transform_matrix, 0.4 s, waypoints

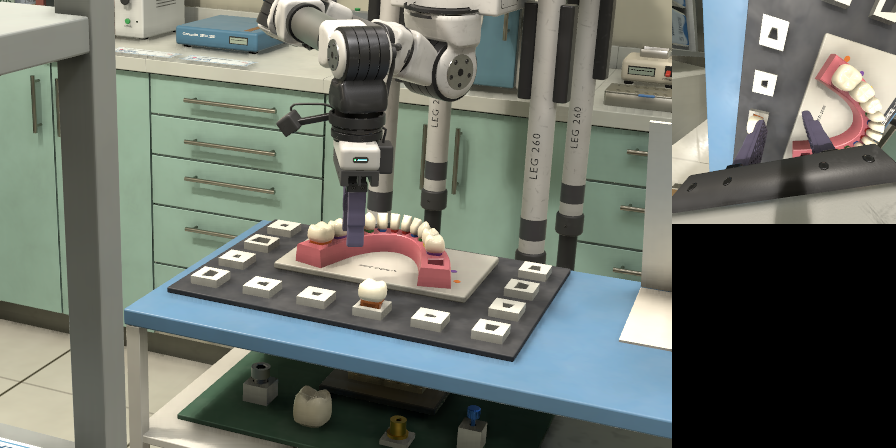R 828 140 97, -1 0 -100, -84 -54 1, 49. Camera 2031 738 554, -84 -44 -32, -47 88 3
matrix: 0.539 -0.842 -0.006 0.828 -0.842 -0.539 -0.001 0.140 -0.002 0.006 -1.000 0.097; gripper: 0.049

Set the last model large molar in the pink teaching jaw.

matrix: 0.096 -0.995 -0.001 0.867 -0.995 -0.096 0.000 0.190 0.000 0.001 -1.000 0.077
